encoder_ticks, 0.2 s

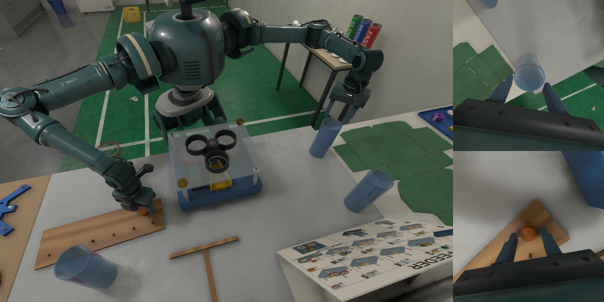R joints 58 90 -83 116 -102 67 79, 316 -426 32, 0 0 -100, 77 63 0, 46. L joints 93 46 -87 79 91 -96 -37, 538 292 207, 0 0 -100, -94 -34 0, 62. Torso joints 353. Base. Camera 730 -407 693, -50 42 -76, 64 77 1
2706,3077,1099,3372,891,2814,2946,46,3110,2575,1063,2952,3087,954,1629,62,353,0,0,2048

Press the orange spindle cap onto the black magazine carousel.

2699,3072,1094,3367,883,2803,2950,46,3110,2575,1063,2952,3087,954,1629,62,353,0,0,2048
